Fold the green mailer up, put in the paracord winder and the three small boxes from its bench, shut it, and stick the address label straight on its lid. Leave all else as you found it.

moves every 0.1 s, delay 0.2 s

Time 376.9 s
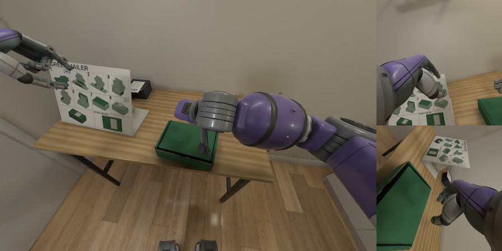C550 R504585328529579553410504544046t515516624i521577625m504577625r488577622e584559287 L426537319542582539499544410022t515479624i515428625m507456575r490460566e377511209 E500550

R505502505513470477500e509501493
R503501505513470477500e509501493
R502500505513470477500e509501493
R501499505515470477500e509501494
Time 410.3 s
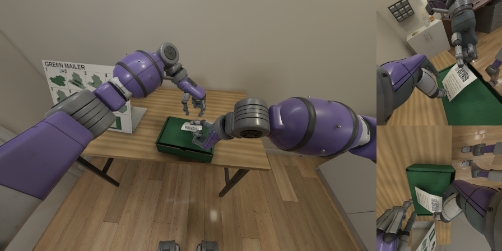C550 R505589321430530565512594469011t515528624i515565625m506543574r490541566e603549277 L506589341499598482402503521022t515479625i515427626m507456575r490460566e442551299 E500550

Ri499501500
Ri499501501 L500501500
R501503502497498500500 L501503500499500500500
R502505503495497500500 L501505500498500500500
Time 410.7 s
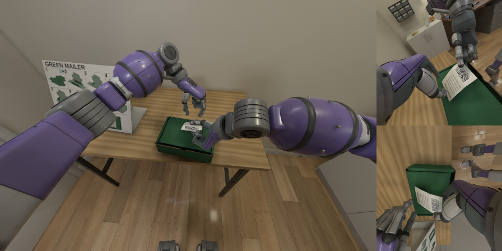C550 R505589321430531565512594469011t515528624i515566625m506543574r490541566e603549277 L506589341499598482402503521022t515479625i515427626m507456575r490460566e442551299 E500550

R502505503493498501500 L501505500
R500504501493499502500 L500504500
R499503500493500502500 L500504499499500501500
R499504499493500501500i500499499 L500504499
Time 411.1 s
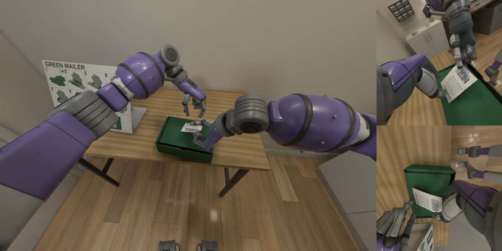C550 R505591321428535560512592462012t515528624i515567626m506543574r490541566e603548277 L506591341499598480402503521022t515479625i515427626m507456575r490460566e443551299 E500550

R500504499493500501500 L500504499
R500503499493500502500 L500504500
R500503500493500502500 L500505499499500500500
R500504500492500502500 L500505499
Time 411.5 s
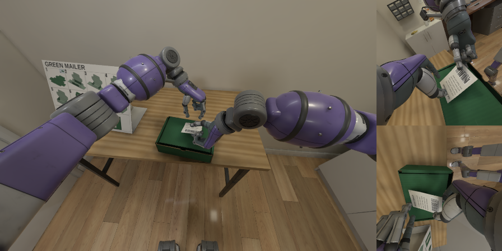C550 R505592321427539557510588453011t515528624i515565625m506543574r490541566e603548277 L506593341498598480402502521022t515479625i515427626m507456575r490460566e444552299 E500550

R500505501492500502500 L500505499499500500500
R500505501492500502500 L500505500
R500505500492500501500 L500505499499500500500
R500505500492500501500 L500505499
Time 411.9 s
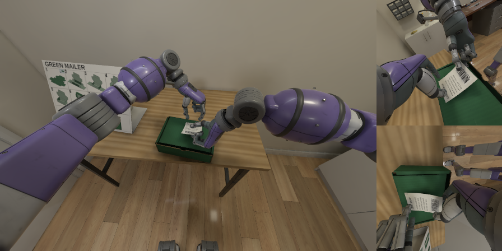C550 R505594321426543552508582444011t515528624i515565625m506543574r490541566e602549278 L506595340498598478402503521022t515479625i515427626m507456575r490460566e444553298 E500550

R500505501493500502500 L500505499
R501505502493500502500 L500506500499500500500
R501505502493500501500 L499506499
R501505502493500501500 L499506499
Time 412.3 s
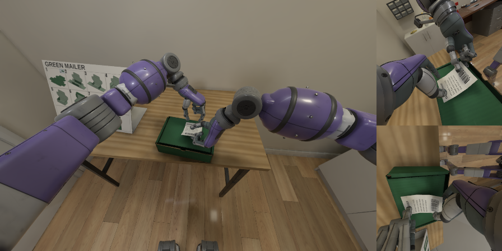C550 R505596321425547547506576435011t515528624i515565625m506543574r490541566e601550279 L506597340498597477402503521022t515479625i515427626m507456575r490460566e445554298 E500550

R500505502493500502500 L499506499499500501500
R500504501494500502500 L500506499
R500502501496500501500
R500501500i500501501
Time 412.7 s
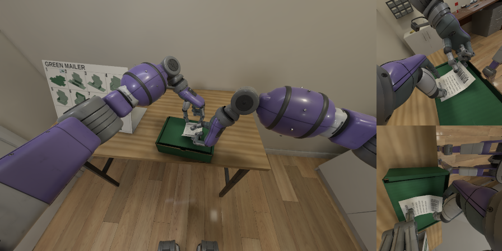C550 R505598322424550542504569427011t515528624i515565625m506543574r490541566e600551279 L506599340497597476402502521022t515479625i515427626m507456575r490460566e445555298 E500550

L500500500
hold
hold
L500502500
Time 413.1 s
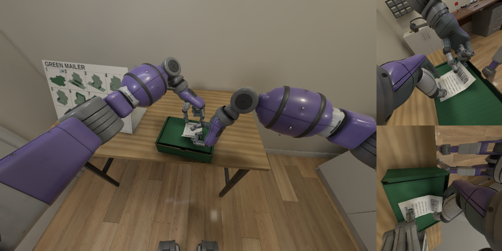C550 R505599322424550541504567426012t515528624i515566626m506543574r490541566e599551280 L506600339497597476402502521022t515479625i515427626m507456575r490460566e446555298 E500550

R500501501 L500506500
Ri500499499 L500509501
R500501501 L501509501
L501507501
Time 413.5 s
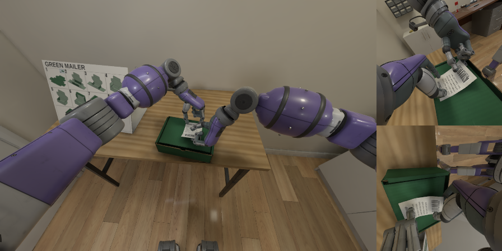C550 R505599322424550541504567426012t515528624i515566626m506543574r490541566e599551280 L506602339497597476402502521022t515479625i515427626m507456575r490460566e446555298 E500550

R500501500 L500506500
L499505500
L499506500
L500507500t499500500
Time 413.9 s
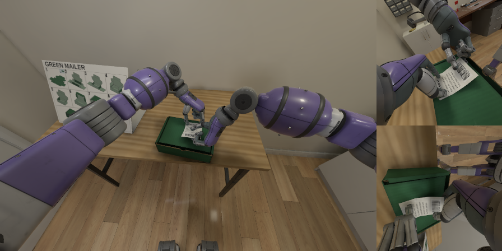C550 R505599322424550541504567426011t515528624i515565625m506543574r490541566e599552280 L506604340497597476402502521022t515479625i515427626m507456575r490460566e447556298 E500550

Lt499500500
Lt498500499
hold
hold
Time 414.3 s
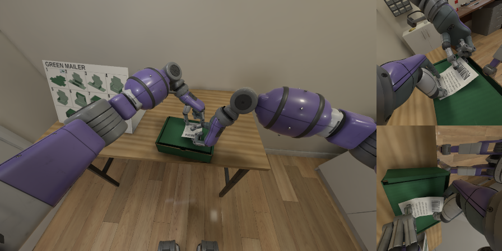C550 R505599322424550541504567426011t515528624i515565625m506543574r490541566e599552280 L506604340497597476402502521022t516479625i515427626m507456575r490460566e448556298 E500550

hold
hold
Li501500500
Lt497499501
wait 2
Lt496499500
Li499500500
L499504499
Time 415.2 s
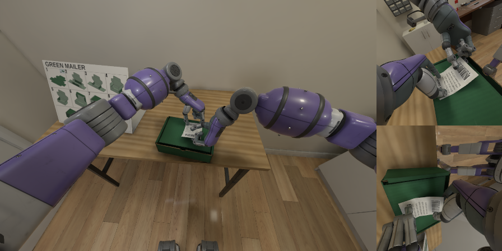C550 R505599322424550541504567426011t515528624i515565625m506543574r490541566e599552280 L506604340496597476402501521022t516479625i516427626m507456575r490460566e448556298 E500550

L499501499t496499500
L499498500t496499500
L500495500e496496501
L499493497499500499500t499500500
L498495493498500500500t502501500
